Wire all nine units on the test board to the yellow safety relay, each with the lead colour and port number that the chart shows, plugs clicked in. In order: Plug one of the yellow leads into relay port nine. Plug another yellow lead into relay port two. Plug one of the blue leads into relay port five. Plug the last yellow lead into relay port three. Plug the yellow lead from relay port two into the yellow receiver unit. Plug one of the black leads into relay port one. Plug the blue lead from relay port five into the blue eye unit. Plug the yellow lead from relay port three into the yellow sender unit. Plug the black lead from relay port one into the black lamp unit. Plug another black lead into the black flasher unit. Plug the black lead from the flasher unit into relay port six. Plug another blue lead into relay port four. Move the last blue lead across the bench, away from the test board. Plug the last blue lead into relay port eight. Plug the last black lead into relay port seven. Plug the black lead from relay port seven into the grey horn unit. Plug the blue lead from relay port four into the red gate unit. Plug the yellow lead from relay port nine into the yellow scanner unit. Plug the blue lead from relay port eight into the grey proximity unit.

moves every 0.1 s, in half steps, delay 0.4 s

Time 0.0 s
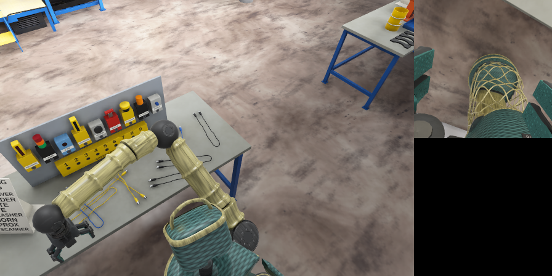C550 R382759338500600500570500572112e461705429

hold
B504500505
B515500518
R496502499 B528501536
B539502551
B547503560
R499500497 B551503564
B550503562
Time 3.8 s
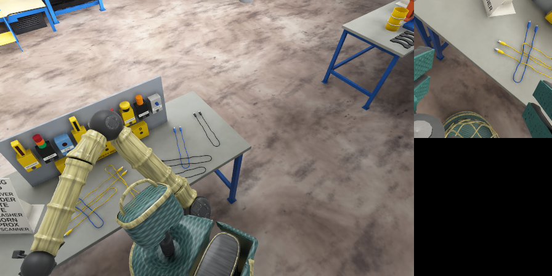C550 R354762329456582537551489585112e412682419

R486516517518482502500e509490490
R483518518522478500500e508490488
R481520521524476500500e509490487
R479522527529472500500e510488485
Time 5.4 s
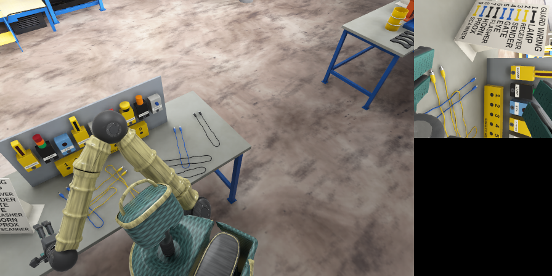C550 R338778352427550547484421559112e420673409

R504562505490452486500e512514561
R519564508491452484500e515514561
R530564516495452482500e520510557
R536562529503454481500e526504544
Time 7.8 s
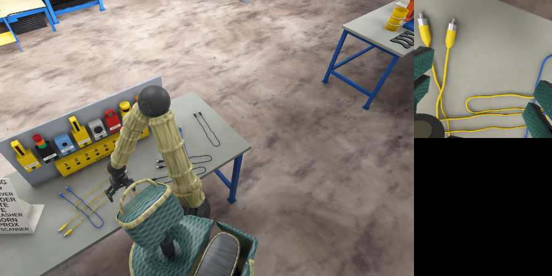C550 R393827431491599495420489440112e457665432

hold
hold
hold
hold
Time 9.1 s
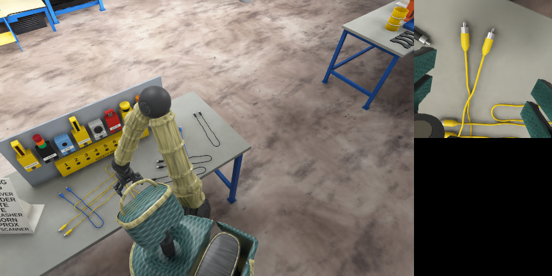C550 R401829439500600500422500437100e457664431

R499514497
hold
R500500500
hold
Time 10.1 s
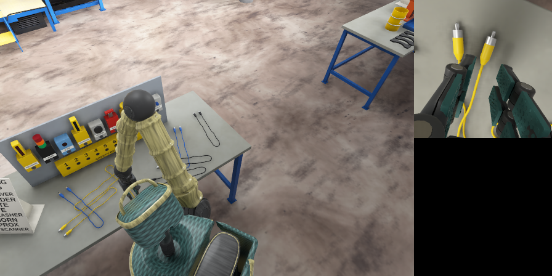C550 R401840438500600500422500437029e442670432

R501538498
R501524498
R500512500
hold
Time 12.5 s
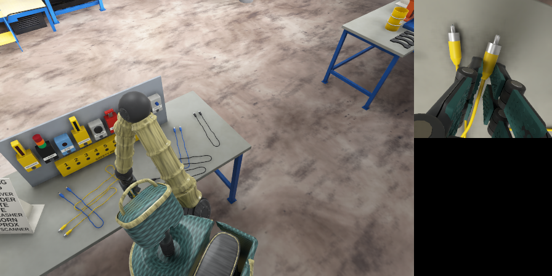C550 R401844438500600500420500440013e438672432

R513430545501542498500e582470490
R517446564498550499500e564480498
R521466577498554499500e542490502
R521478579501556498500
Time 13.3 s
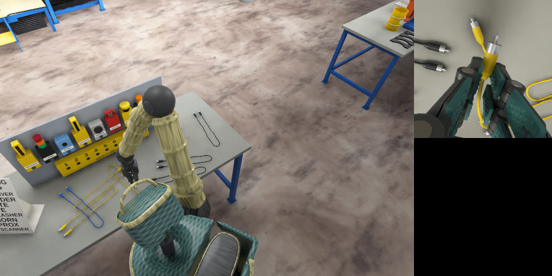C550 R405824451500600499403500476013e462663430

R521500565500562500500
R521500562502562501500e476504500
R519500561503562499500e469506496
R517502557501560498500e469508499
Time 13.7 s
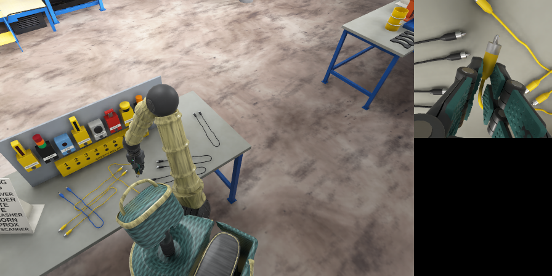C550 R411822468500600498402500520013e464663432

R516500554500562500500e471510500
R518498553500562500500
R515500553500562500500
R513500552500562500500
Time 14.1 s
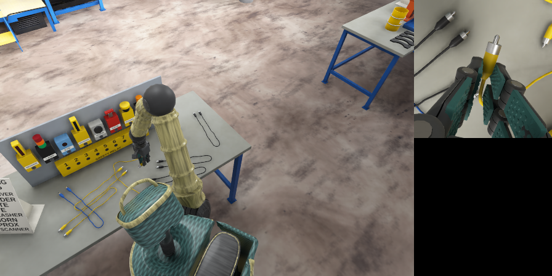C550 R415822482499600499422500562013e460664433

R510500553501562498500
R509500554503560499500
R508502553502560501500e454520508
R504504555502560501500e453522509
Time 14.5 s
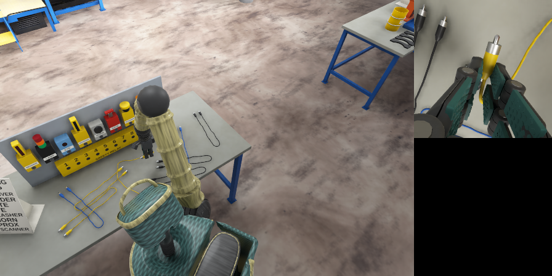C550 R419822493498600498458501591013e454666434

R501508556500560500500e449528514
R496514555500558500500
R490522558502558501500
R484532557502556501500
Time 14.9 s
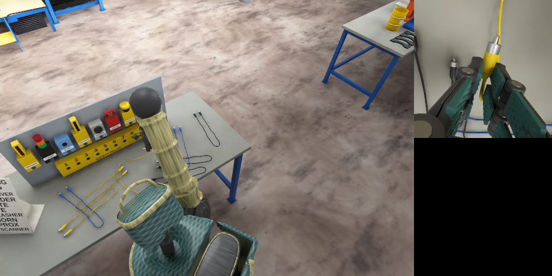C550 R421823505498600500503501600013e446670435

R474546550503554499500
R464554543503552499500
R458546541502544501500e433560520
R459528540502534501500
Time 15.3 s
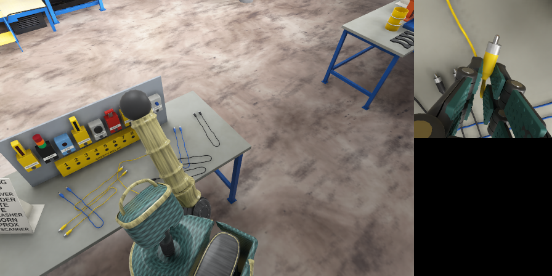C550 R420826517497600500545501589013e435677440

R467512535500520500500
R478502526
R488498514
R496498502502500501500
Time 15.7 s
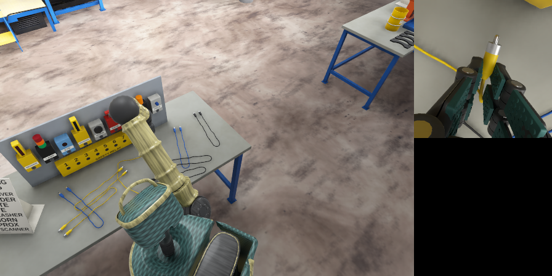C550 R413836528498600502575500566013e420690445

hold
hold
R491500510502502501500
R479502520502504501500
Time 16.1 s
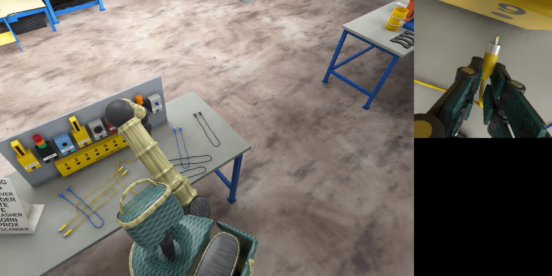C550 R408838534499600502581500559013e415695447

R478502522503504502500
R483498518505502503500
R490496515507500504500
R489494517508500506500
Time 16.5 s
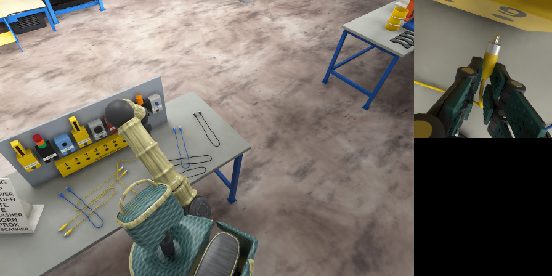C550 R407837535498600503581500558013e415695447

R490494515507500504500
hold
R496496507
R498496503
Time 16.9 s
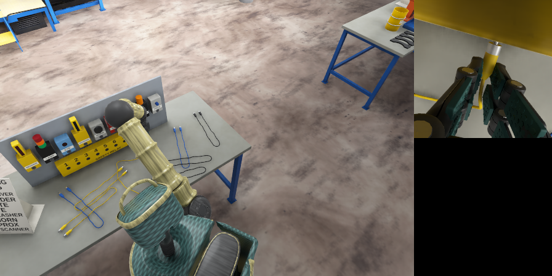C550 R404838538497600504582500557013e414698449

hold
hold
R498496503502500501517
hold
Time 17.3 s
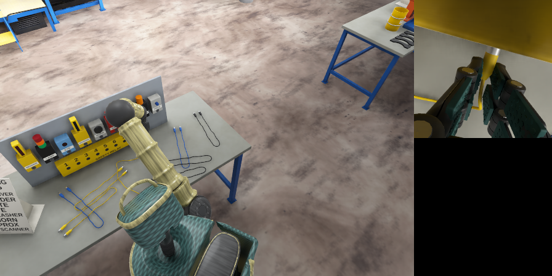C550 R403838539496600506582500557013e415697449

R499496502
R501498498502500501500
hold
hold
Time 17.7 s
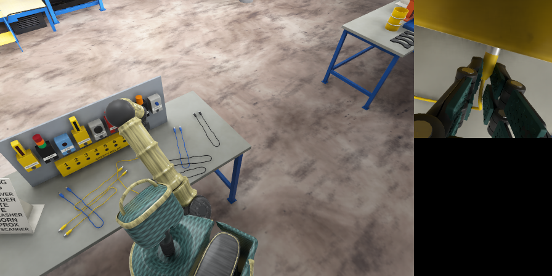C550 R403838539495600506582500557014e415697449

hold
R509488487
R515478471500502500500
R505470443500514500500e486472445
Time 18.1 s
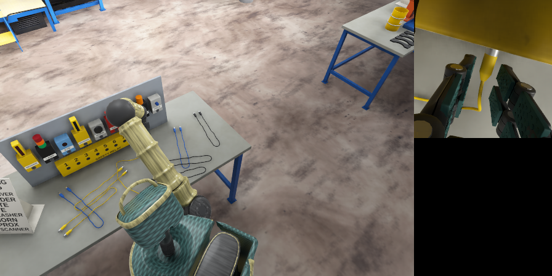C550 R403838539495600507582500557030e416696449

R487472419498530499500e462478417
R462482409497542498500e438496403
R447494411497550498500e424514398
R440502417497554498500e419526398
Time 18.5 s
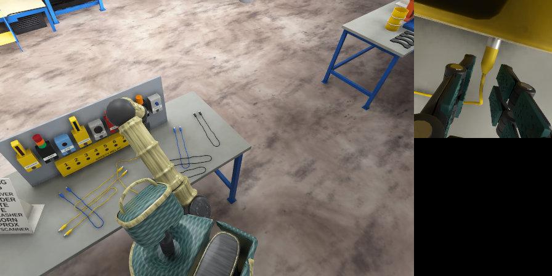C550 R404836538495600507582500557030e417694447

R438504420496558499500e424532401
R439502423494558501500e434536405
R439500425494558501500e447532411
R438500427494558501500e475510433
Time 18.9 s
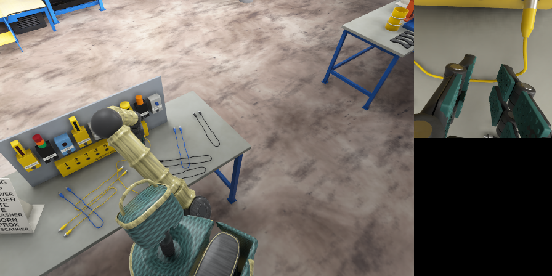C550 R398832519497600507595500531030e405692427

R438498427494558501500e501486455
R440500428494554501500e515476471
R442506429496550502500e518476481
R449518439496542502500e515482496
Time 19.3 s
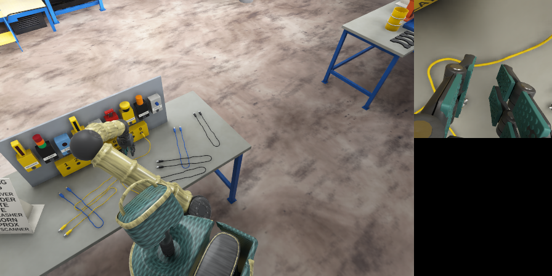C550 R387832504500600505600501493030e391699406

R462530453497532501500e512490515
R478534475499518502500e512492529
R491530492499508502500e506500531
R499518497
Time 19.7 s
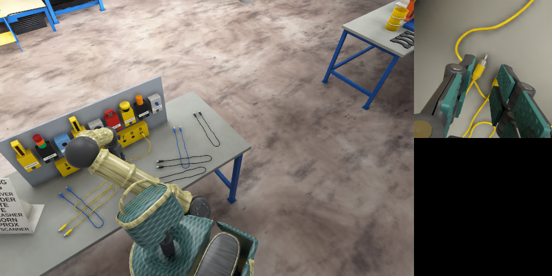C550 R372833487500600502586500449030e392695398

hold
hold
R502498501
hold
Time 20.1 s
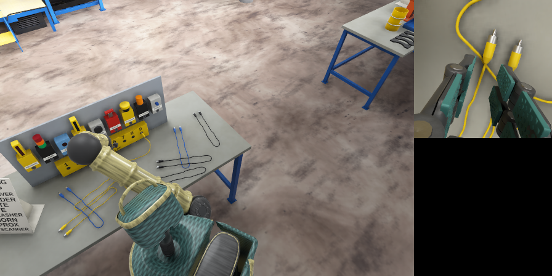C550 R366840480500600501577500436030e394695402

hold
hold
R502498501
hold
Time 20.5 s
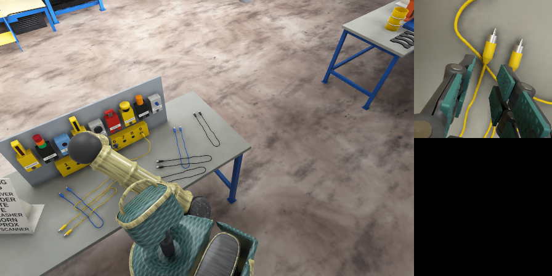C550 R367840480500600500577500436030e394695403

hold
hold
R502514501500498500492
R504530501500496500500
R506544502
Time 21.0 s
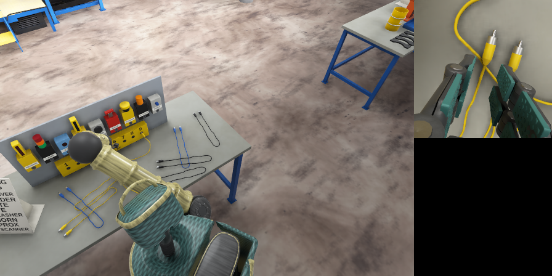C550 R367840481500600500577500436030e394695403

R506548502499496502500
R503538499
R502524501
R501512498
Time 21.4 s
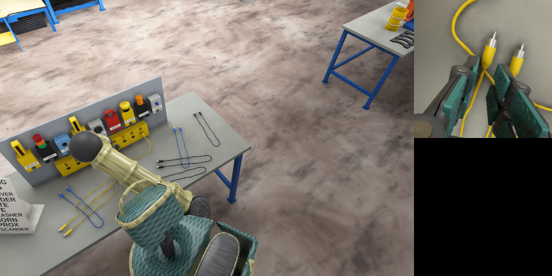C550 R367844481500600500578500438022e393696405

hold
hold
hold
R501508498501500498478
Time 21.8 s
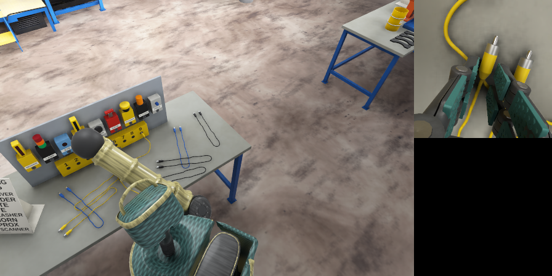C550 R368851481499600500579501439022e392698411

hold
hold
hold
hold
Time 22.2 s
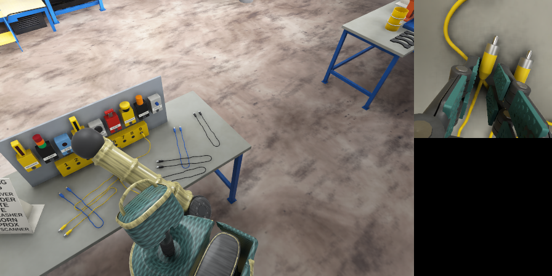C550 R368851481499600500579501439022e393698411

R499496502
R500478500
R499450497500492500500
R500420493500476500500
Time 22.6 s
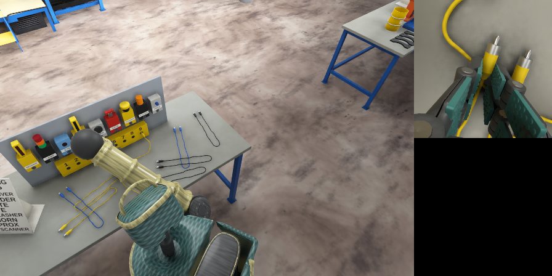C550 R368851481500600500579500439013e392699410

R481426485500462500500e526462465
R453460473501452498500e507484471
R432490469501448498500e495500482
R427498468501446498500e496504492
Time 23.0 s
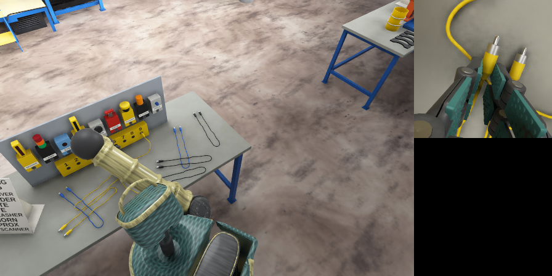C550 R368844481500600500582501443013e394696408

R436498469500444500500e499502502
R437498472502442501500
R434500473502442501500
R433504474500444500500
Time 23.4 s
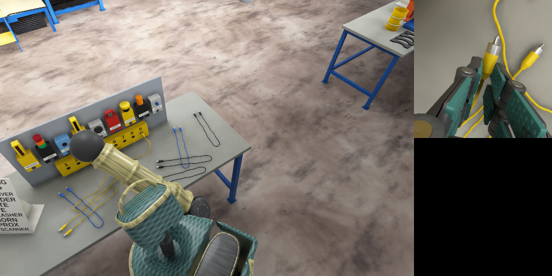C550 R357836475500600501597500475013e397691402

R431504477499446502500
R429502484501448503500
R431502499502454501500
R434502519502462501500
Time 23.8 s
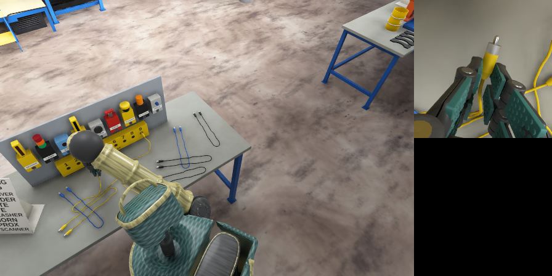C550 R344836469500600502598499518013e396692402

R450502531501476503500
R469502532501490503500
R485500522
R496498507500498500500
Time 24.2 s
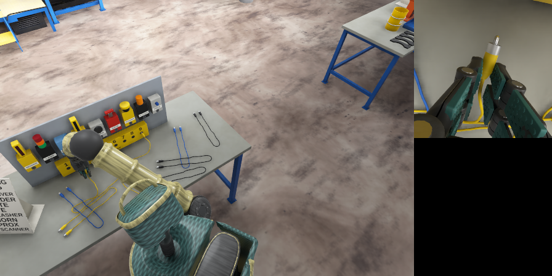C550 R328836468499600502585499552013e394695406

hold
hold
hold
hold
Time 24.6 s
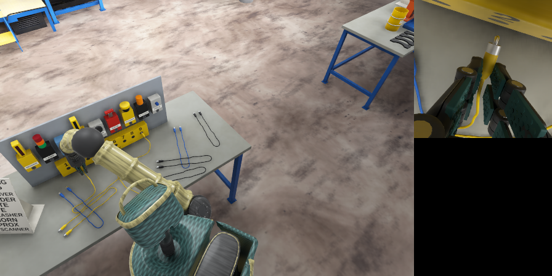C550 R322837474498600502581500559013e392700413

hold
hold
R489502505502502501500
R481502511503502502500
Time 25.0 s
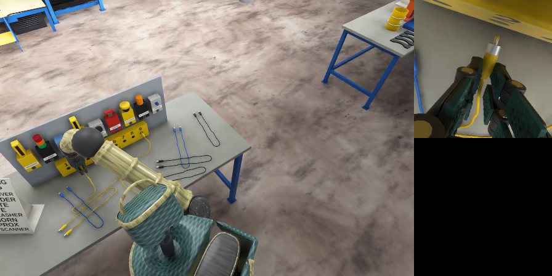C550 R322837474498600502580500559013e392700413

R481502514503502502500
R487500515505502503500
R489496517506500506500
R488496518507500504500
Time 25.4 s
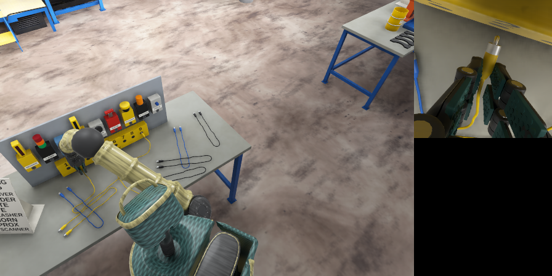C550 R321837474498600503581500559013e392700413

R487496515507500504500
hold
R494496506
R496496502
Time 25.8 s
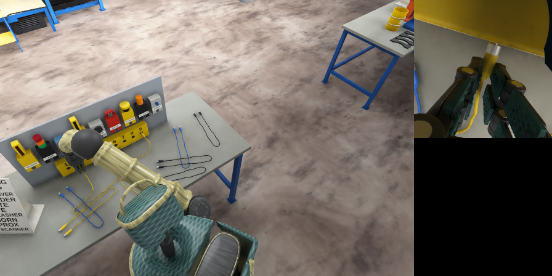C550 R319837477496600505581500558013e390702414

hold
hold
R498496503501498503517
hold
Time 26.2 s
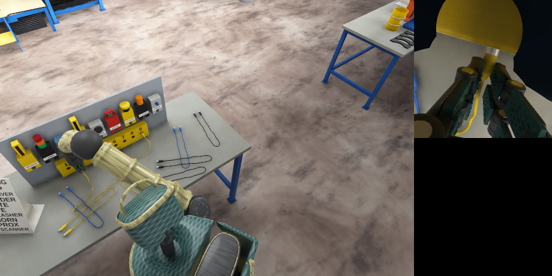C550 R318837477496600506582500558013e390702413

hold
R501500498502500501500
R499500497
hold
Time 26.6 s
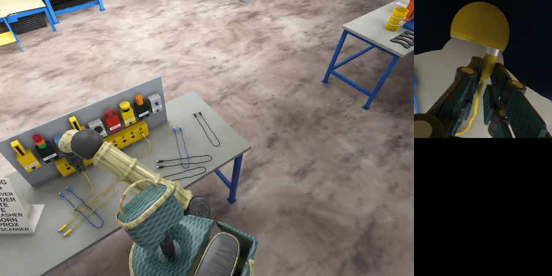C550 R318837478495600506581500558019e390702413

hold
R509490487
R517478468500498500500
R510470439498490499500
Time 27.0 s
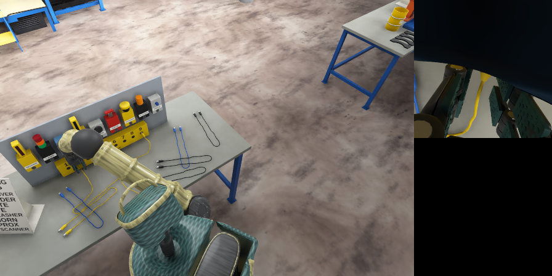C550 R318837478494600507581500559030e390702413

R495474415496478495500
R473490404493468493500e499492463
R457504406493464493500
R454520421493468493500
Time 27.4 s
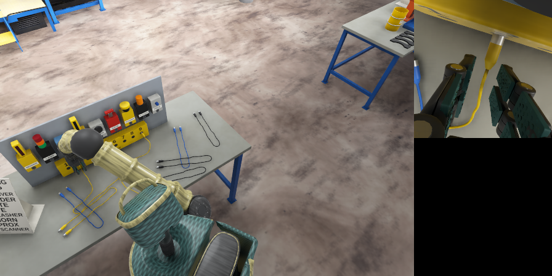C550 R320835475494600507581500559030e392699411

R463532437494476494500
R477538463497486498500
R492536487498494499500
R499522497
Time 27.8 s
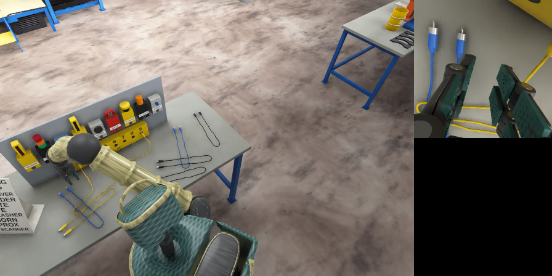C550 R315832456497600503567500574030e392696403

R500506500
hold
hold
R497514501
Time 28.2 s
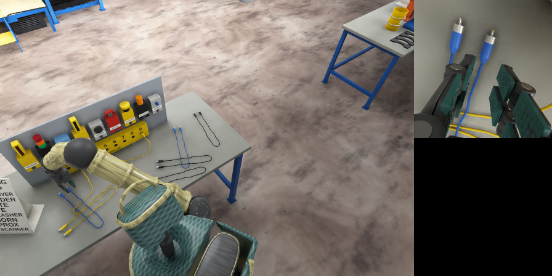C550 R310840447500600500557500582030e388702402

R497530501500502500500
R494544501
R494548501500502500500
R497538501
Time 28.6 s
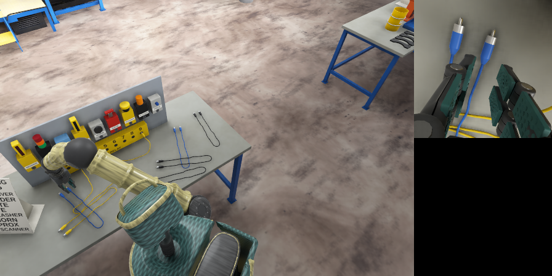C550 R309840447500600500557500582030e387702402

R500526500
hold
R501504498
hold
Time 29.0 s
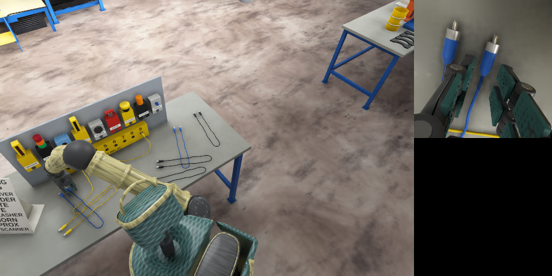C550 R308849447500600500558500581030e384708404

hold
R500502500500500500490
R500502500500500500490
R500502500500500500490
R501502498500500500480
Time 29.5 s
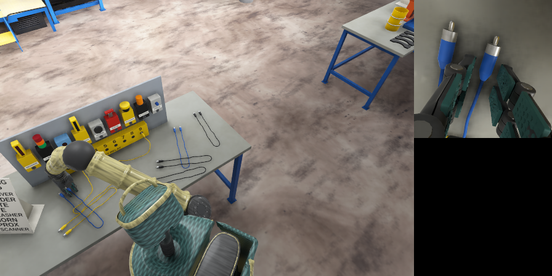C550 R308852447500600500559500581030e383709405

hold
hold
R500492500
R500474500
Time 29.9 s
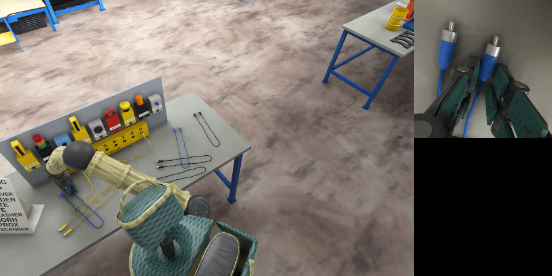C550 R308852447500600500559500581019e383710405

R500446500500502500500
R499414497502504501500
R515406510502506501500
R543422533500510500500
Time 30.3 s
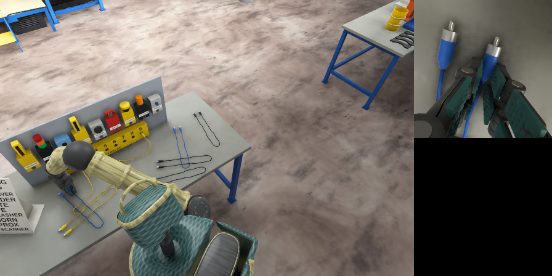C550 R308852447500600500559500581013e383709405

R570450554498512499500
R585474567500512500500e544458527
R592490571500512500500e541466532
R592496571500512500500
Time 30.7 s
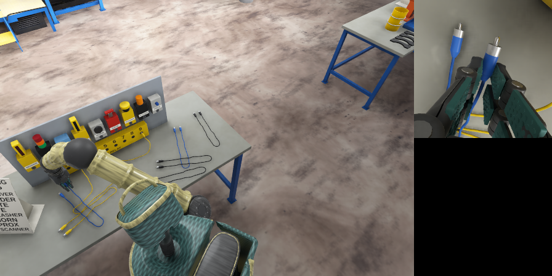C550 R309836448499600501561500580013e389700401

R592498574500512500500
R594500575503514499500
R593500573503514499500
R592502571503512499500
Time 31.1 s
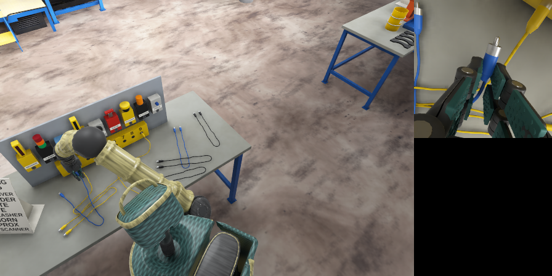C550 R326829461499600501568501574013e399691407

R589510572501512498500
R586524570500512500500
R556534564500510500500
R507538558503506499500
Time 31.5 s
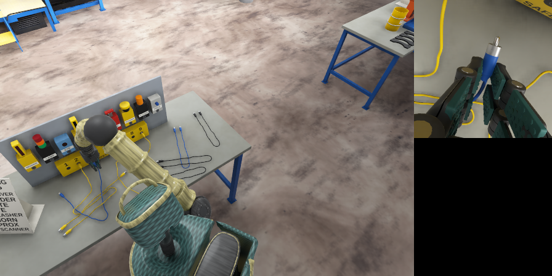C550 R346829477498600501574501567013e408685417

R474530545503504499500
R469516532
R481502521
R493496510
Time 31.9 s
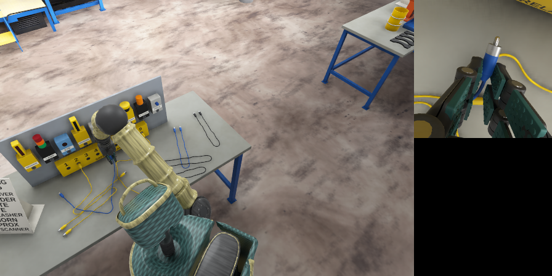C550 R363834492497600501580501560013e415685430

R497498501500500500500
R498500499
hold
hold
